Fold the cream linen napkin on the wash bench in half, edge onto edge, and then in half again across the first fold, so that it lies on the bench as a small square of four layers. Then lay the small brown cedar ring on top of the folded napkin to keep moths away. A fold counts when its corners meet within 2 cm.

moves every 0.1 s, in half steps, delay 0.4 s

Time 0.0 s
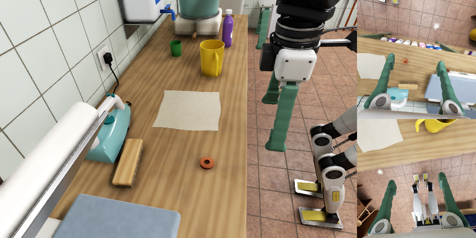C542 R573589459500600500523500597124e614483515 L545580338500600500477500403124e609480308

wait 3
L500498496
L499496493501498503500
L498496490
L497496488501498503500
L498494486501496503500
L497492483501496503500e512496492
L496490480503496503500e515496492
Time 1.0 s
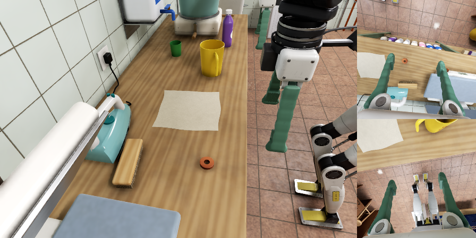C542 R573589459500600500523500597124e614483515 L545580337499600501478500402124e610480307

L497490479503496503500e519498487
L498492477503496503500e518502484
L497490474502494505500e521502483
L497490472504494506500e524502482
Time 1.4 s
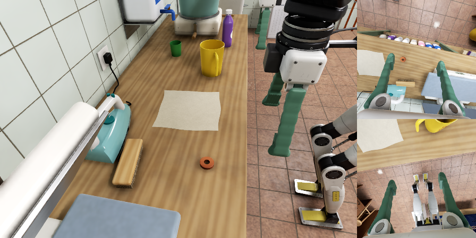C542 R573589459500600500523500597124e614483515 L544578333496600502481501402124e613480305

L497490472504494506500e524504480
L498490471504494506500e525506479
L499492469504494506500e525506479
L497492468506492507500e526508477
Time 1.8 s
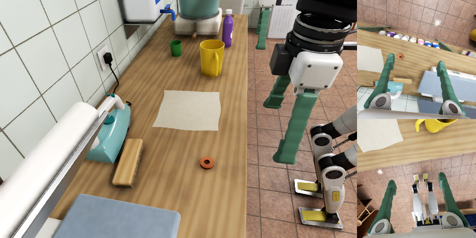C542 R573589459500600500523500597124e614483515 L543576327492600504485503401124e618480301

L498492466506492507500e528510478
L501494465506494507500e528512478
L500496467506494507500e529514476
L500496467507492508500e529516476
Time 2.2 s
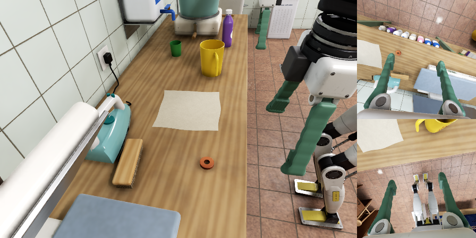C542 R573589459500600500523500597124e614483515 L543574321487599508489506401124e624482296

L500500467507492508500e529520476
L499500469507494508500e529522476
L501502470507494508500e526524477
L500504471508492506500e526526477
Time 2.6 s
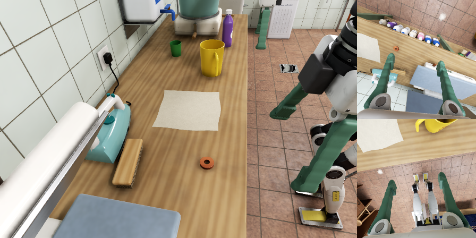C542 R573589459500600500523500597124e614483515 L543573313481597512494511401124e630485291

L499508473510494507500e524528476
L498510477509494509500
L498512479509494509500
L497514483510496507500
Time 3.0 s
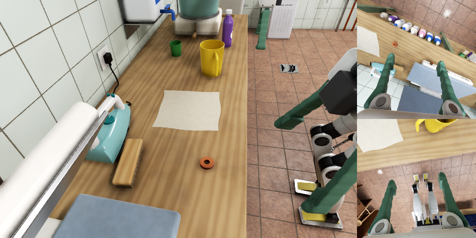C542 R573589459500600500523500597124e614483515 L543573306475595517499517402124e636491286

L493516486510496507500
L492518490510498507500
L492520494510498507500
L490520498510498507500
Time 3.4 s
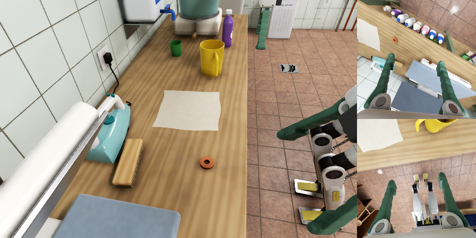C542 R573589459500600500523500597124e614483515 L542576302468592524501525403124e641499280

L486520502510500507500e507546485
L483520508512500508500e504550486
L481522513512500508500e501546489
L479520517509502509500e497542492
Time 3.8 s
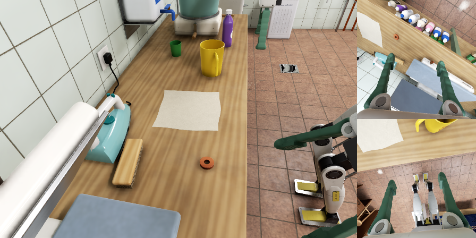C542 R573589459500600500523500597124e614483515 L540580300463588530501533406124e644507277

L477520520509504509500e492544494
L475518526510504507500e486544496
L472518531510504507500e483540499
L471518535508506506500e481538498
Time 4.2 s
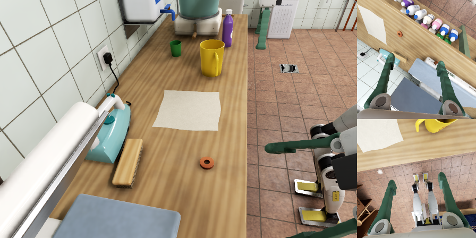C542 R573589459500600500523500597124e614483515 L536585303458583538498541409124e644517275

L469514539507506508500e477536502
L466514544507508508500e473534505
L464508549507510508500e468532507
L465510552506510505500e465534508
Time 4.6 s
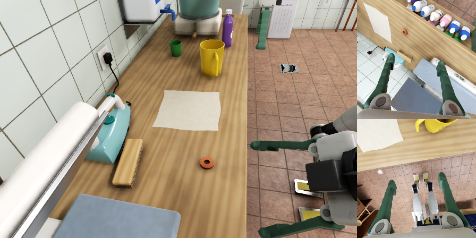C542 R573589459500600500523500597124e614483515 L530588309455577545492547412124e640526274

L463506556506510507500e462530511
L461502559506512507500e460520515
L462502562506514507500e456518519
L459496569503516508500e450512523
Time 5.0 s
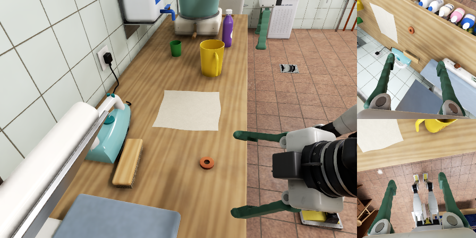C542 R573589459500600500523500597124e614483515 L523591320455572553484551416124e633534276

L461496570501516507500e451508526
L464492569501514507500e449508525
L466494573499516506500e451502530
L468494573497516505500e447498533
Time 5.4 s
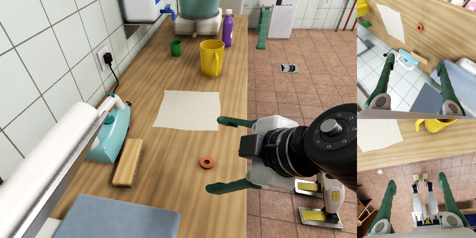C542 R573589459500600500523500597124e614483515 L515591333457568560472553420124e623538280

L468492578497518505500e443494537
L469498581496518505500e441490541
L471498581493518506500e442484544
L475500577491518505500e443478546
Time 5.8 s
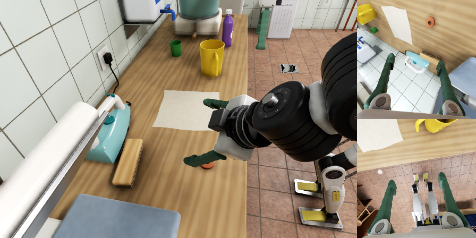C542 R573589459500600500523500597124e614483515 L507590349462566564460551424124e611539287

L478502571490518502500e447476553
L481504569488516501500e449476553
L484504563488516503500e454478551
L485502557488516503500e460472552
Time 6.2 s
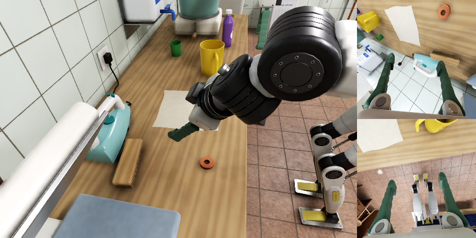C542 R573589459500600500523500597124e614483515 L501589367469568566448546428124e598535296

L487502551488514503500e464468549
L487498547487512505500e467470547
L487496542487510505500e470470546
L487498538485510504500e473472549
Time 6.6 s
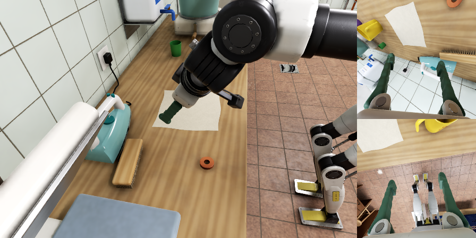C542 R573589459500600500523500597124e614483515 L497590381476573564438539432124e587530308

L487494534485510504500e474468547
L487492529487510505500e481472546
L486484526489508506500e485466542
L487488523487508505500
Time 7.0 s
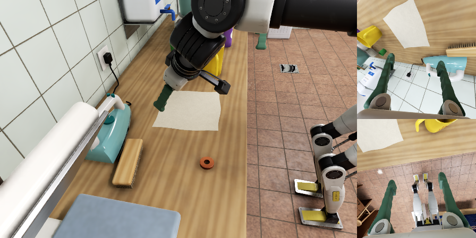C542 R573589459500600500523500597124e614483515 L494590390479579558431530434124e580523319

L487488518486506507500
L486486516486506507500
R500500500 L487484514489506506500e493470534
L488484512489506506500
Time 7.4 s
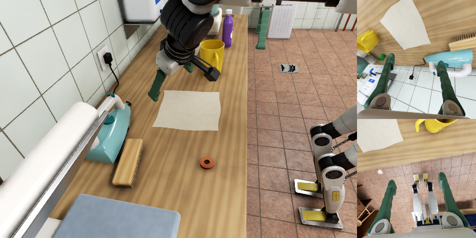C542 R573589459500600500523500597124e614483515 L491587396480584551425521437124e576516329

L489484510489504506500
L490484508491504505500
L490486507493504506500
L491486505493502506500
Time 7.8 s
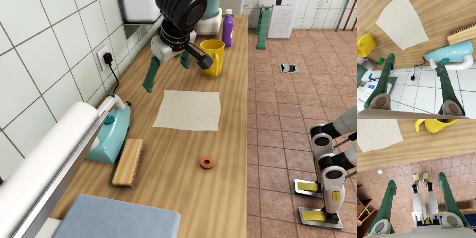C542 R573589459500600500523500597124e614483515 L488584399478587544422511439124e575510337

L492488503494502504500e501482518
L494490504494502504500e501480522
L496490505495502502500
L496492505497502503500
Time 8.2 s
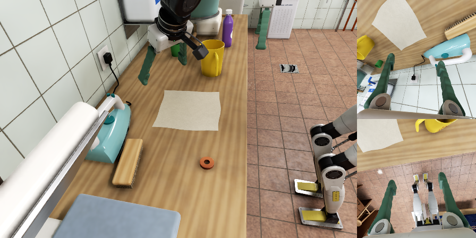C542 R573589459500600500523500597124e614483515 L486581401476589539420505440124e574507341

L497496501
L498498499
hold
hold
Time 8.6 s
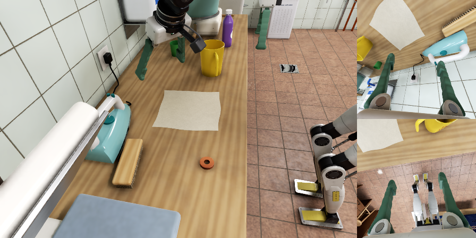C542 R573589459500600500523500597124e614483515 L485579402475590536419501442124e574504345

L494516508498500499485
L487536514498500499462
L480558519
L476572524499498502460
L477582525499498502462
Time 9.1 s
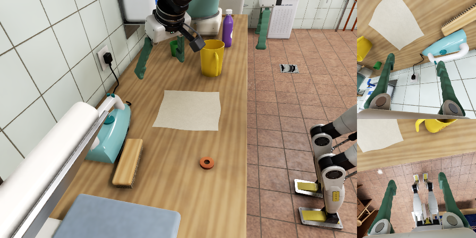C542 R573589459500600500523500597124e614483515 L484579402474590536419500442124e573505346

L478586523502500501460
L480590519502500501472
L481590518499500502474
L483584517e493550534
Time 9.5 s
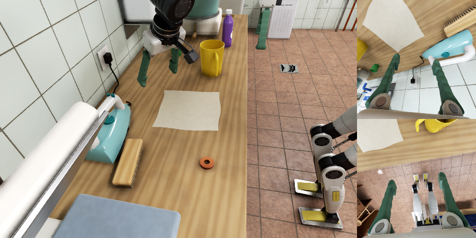C542 R573589459500600500523500597124e614483515 L480592407475590535419500441083e570514353

L487572514499500502492
L491554509
L493536506
L497518503
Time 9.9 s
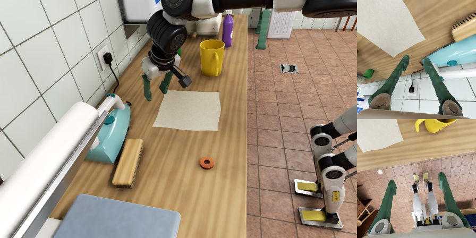C542 R573589459500600500523500597124e614483515 L476612411475590535419500441035e567527362

hold
hold
hold
L500518500
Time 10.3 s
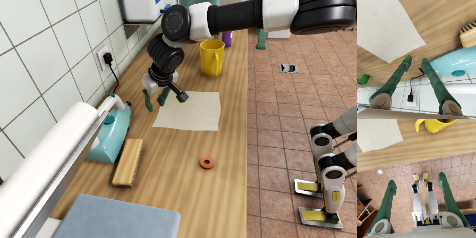C542 R573589459500600500523500597124e614483515 L474623413474590535419500442030e566534367

L498538499
L500550500501500498500
L498548499
L499540502
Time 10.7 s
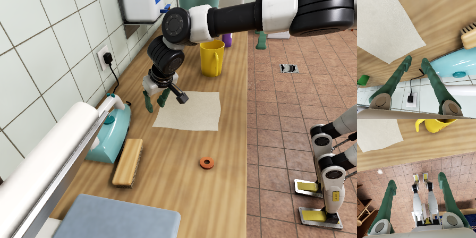C542 R573589459500600500523500597124e614483515 L474624413474590535419499441030e566534367

L499528502
L500522500
L500520500
L500512500
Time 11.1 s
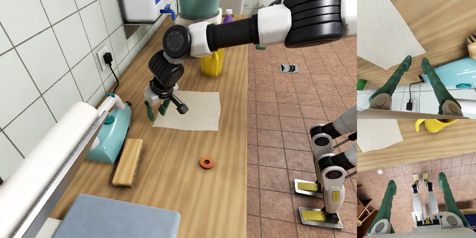C542 R573589459500600500523500597124e614483515 L474634413475590535419500442030e567543371

hold
hold
hold
L500502500
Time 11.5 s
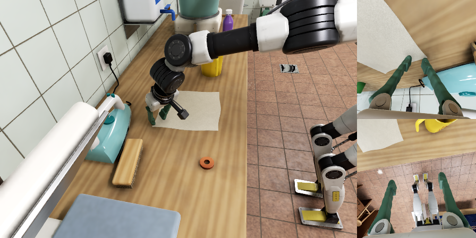C542 R573589459500600500523500597124e614483515 L474638413475590535419500442030e567546373

hold
L500504500
L500504500
L500504500
L500504500
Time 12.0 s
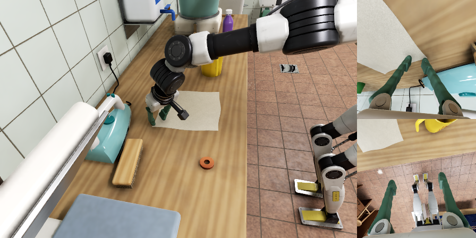C542 R573589459500600500523500597124e614483515 L474638413475590535419500441030e567546373

L500504500500500500493
L502502501
L504504502500500500490
L504504502500500500490
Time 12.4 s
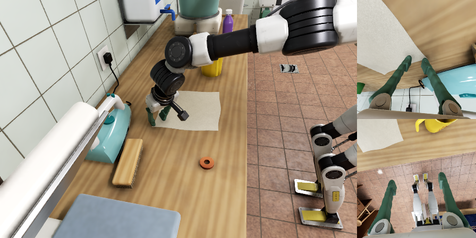C542 R573589459500600500523500597124e614483515 L474639413475590535419500441030e567547373

L504504502500500500490
L503504503500500500493
L501504503500500500495
L500504500
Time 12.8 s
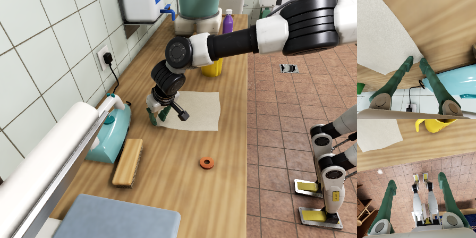C542 R573589459500600500523500597124e614483515 L474639413474590535419500441015e567546372

L500504500
hold
hold
L508484506500498500500
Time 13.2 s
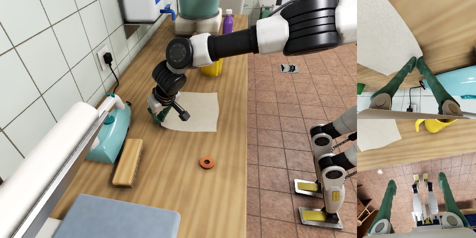C542 R573589459500600500523500597124e614483515 L475640413474590535419500441002e567546372

L518466513
L529452522502498501500
L545452532
L558464540500504500500
L568484543500510500500
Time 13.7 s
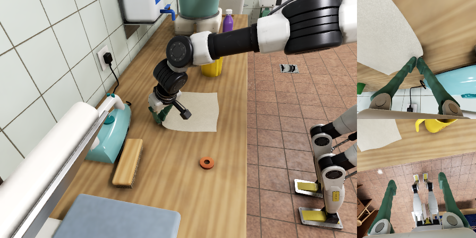C542 R573589459500600500523500597124e614483515 L476636415474590535420500441002e567542367

L567498531500518500500
L559500516500526500500e505480469
L547502504500534500500e506480478
L536500499500536500500e501490487
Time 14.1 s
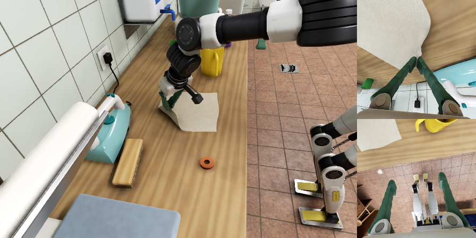C542 R573589459500600500523500597124e614483515 L489629423474590536418499443002e567534355

L531500495499536502500
L531504490499538502500
L532502488499538502500
L532502488499536502500
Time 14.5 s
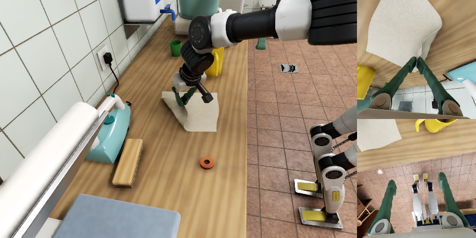C542 R573589459500600500523500597124e614483515 L499629425482590540407498463002e568531349

L530502487499536502500
L527504484501536503500
L525504483501536503500
L523504484499536502500
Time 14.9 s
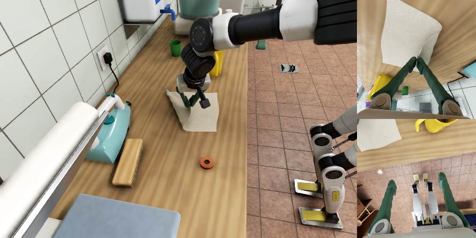C542 R573589459500600500523500597124e614483515 L506629423492590543401495490002e569530346

L520504485498536504500
L519504482501536503500
L518504480501536503500
L516506479501536503500
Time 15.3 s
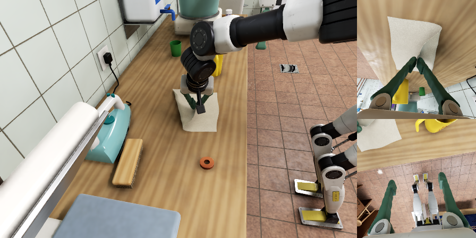C542 R573589459500600500523500597124e614483515 L512630419502590544402493518002e569528346

L516506479501536503500e496506514
L517506477502536501500e495512515
L518510475502536501500e497510516
L519512473501536503500e498510514
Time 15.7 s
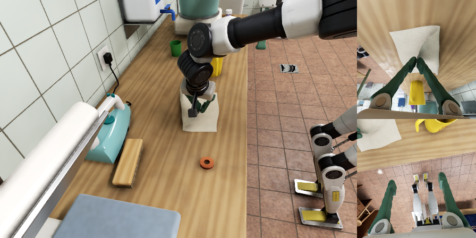C542 R573589459500600500523500597124e614483515 L516631415512589543411490544002e569527348

L521512474501534503500e499508513
L524514478502532501500e499508513
L523514484502524501500e500508504
L517510488500516500500e500506504
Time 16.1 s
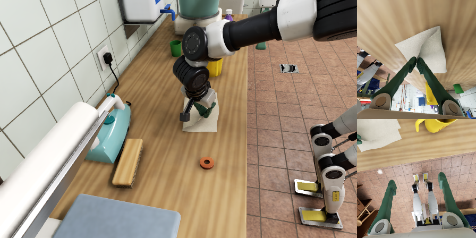C542 R573589459500600500523500597124e614483515 L520633409521589540426488566002e568529350

L508506493500508500500
hold
hold
hold
